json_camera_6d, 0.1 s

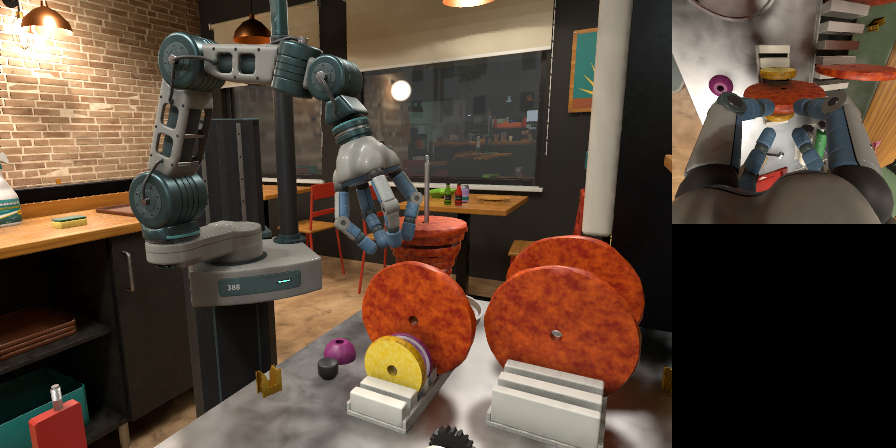R 81 21 703, 32 95 -1, 17 -7 -98, 41, tips 0 -30 157, 30 0 157, 0 30 158, -30 0 158. Base. Camera 382, -3 -98 -19
{"arm": {"position": [0.081, 0.021, 0.703], "rotation": [0.933, -0.310, 0.183, 0.171, -0.067, -0.983], "gripper": 0.041, "thumb": [0.000, -0.030, 0.157], "index": [0.030, 0.000, 0.157], "middle": [0.000, 0.030, 0.158], "ring": [-0.030, 0.000, 0.158]}, "base": [0.000, 0.000, 0.000]}

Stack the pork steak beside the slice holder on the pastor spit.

{"arm": {"position": [0.091, 0.049, 0.702], "rotation": [0.933, -0.310, 0.184, 0.171, -0.067, -0.983], "gripper": 0.041, "thumb": [0.000, -0.030, 0.157], "index": [0.030, 0.000, 0.157], "middle": [0.000, 0.031, 0.157], "ring": [-0.030, 0.000, 0.158]}, "base": [0.000, 0.000, 0.000]}
